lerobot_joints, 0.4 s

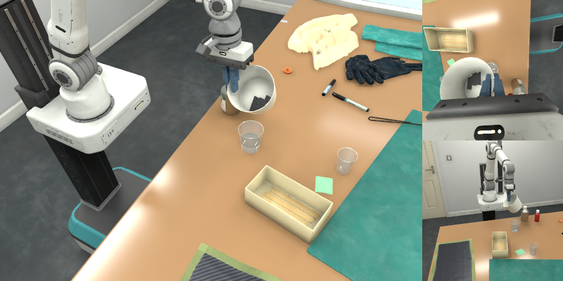R joints -9 16 97 -3 63 -76, 574 70 265, 9 -4 -100, -99 6 -9, 6. Torso joints 530. Camera 909 -560 832, -37 57 -73, 87 49 -7
{"j1.pos": -9.0, "j2.pos": 15.6, "j3.pos": 97.1, "j4.pos": -3.2, "j5.pos": 62.6, "j6.pos": -76.1, "grip.pos": 5, "t1.pos": 530.0}

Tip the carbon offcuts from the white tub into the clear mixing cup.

{"j1.pos": -12.8, "j2.pos": 17.6, "j3.pos": 104.3, "j4.pos": 12.9, "j5.pos": 51.4, "j6.pos": -81.6, "grip.pos": 0, "t1.pos": 530.0}
